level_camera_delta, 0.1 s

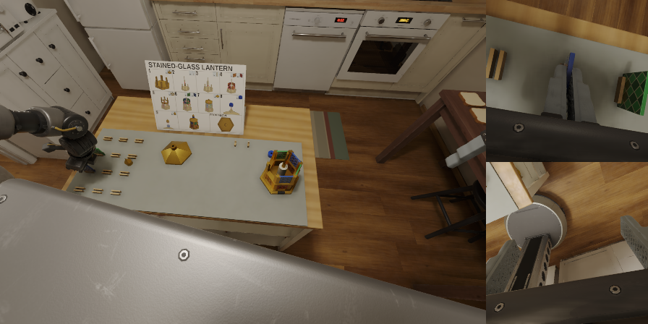R 456 316 177, 0 100 0, 97 0 -26, 110. L -642 688 393, -54 84 5, 9 0 100, 4. Base. Head 15 59. Camera 749, 0 86 51, 100 0 0

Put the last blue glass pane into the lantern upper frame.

R500500500 L510474502500503500496 B500500500 E499500
